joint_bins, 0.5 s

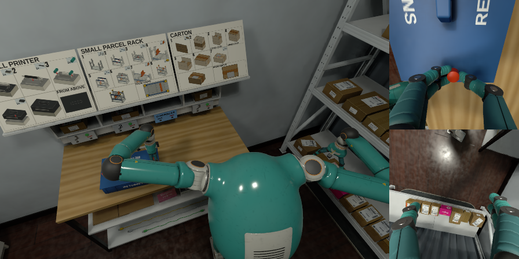R joints -42 64 66 130 -91 93 158, 198 -520 70, 0 0 -100, 87 50 0, 126, tips 0 -75 146, 12 74 147, -12 74 147. L joints 84 122 -72 124 -76 69 29, 345 452 87, -1 0 -100, 100 9 -1, 12, tips 0 16 144, 12 -13 146, -12 -13 146. Torso joints 388. Base. Camera -365 265 1084, 67 -5 -74, -11 -99 -3

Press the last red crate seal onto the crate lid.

128 127 128 128 128 128 127 255 128 128 128 128 128 128 128 128 128 130 130 132 128 131 133 127 18 128 142 135 128 117 133 128 117 132 128 128 128 128
